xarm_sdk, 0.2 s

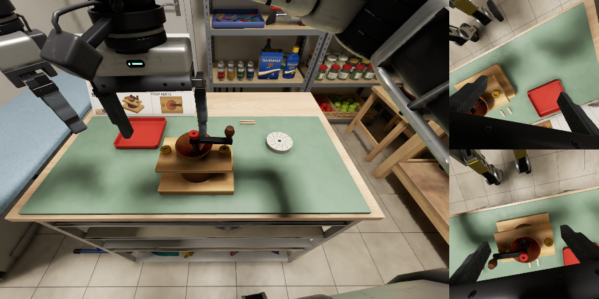R 337 55 283, -7 1 -100, 10 100 0, 110. L 409 239 283, 0 0 -100, 73 68 0, 110. Base. Head -8 49. Camera 117 -11 473, 65 -9 -76, -14 -99 0
right.set_servo_cartesian([337.5, 55.3, 283.2, -179.9, -3.8, 174.4])
right.set_gripper_position(850)
left.set_servo_cartesian([409.1, 239.2, 283.3, -179.9, 0.1, 132.8])
left.set_gripper_position(850)
base.move(0.0, 0.0, 0.0)
head.move(-7.9, 49.1)

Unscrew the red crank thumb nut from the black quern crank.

right.set_servo_cartesian([344.4, 32.5, 279.9, -180.2, -13.9, 160.9])
right.set_gripper_position(541)
left.set_servo_cartesian([408.9, 238.2, 283.3, -179.9, 0.2, 132.8])
